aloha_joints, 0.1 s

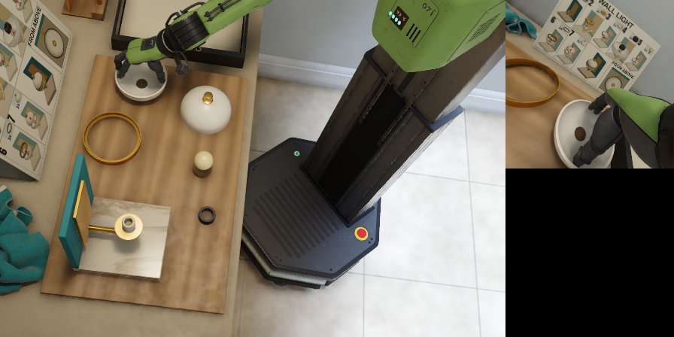R joints -8 30 92 -59 55, 421 -409 57, 0 0 -100, 73 -69 0, 86, tips 15 -1 126, 24 101 126, 6 99 126, -10 40 66. Torso joints 883. Base. Camera 851 295 1357, -35 -24 -90, -79 59 15
[-0.146, 0.520, 1.608, -1.027, 0.952, 0.90, 0.015, -0.001, 0.126, 0.024, 0.101, 0.126, 0.006, 0.099, 0.126, -0.010, 0.040, 0.066, 0.883, 0.000, 0.000, 0.000]

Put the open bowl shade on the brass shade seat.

[-0.143, 0.517, 1.600, -1.026, 0.949, 1.00, 0.016, -0.019, 0.120, 0.024, 0.105, 0.124, 0.005, 0.114, 0.123, -0.010, 0.040, 0.066, 0.883, 0.000, 0.000, 0.000]
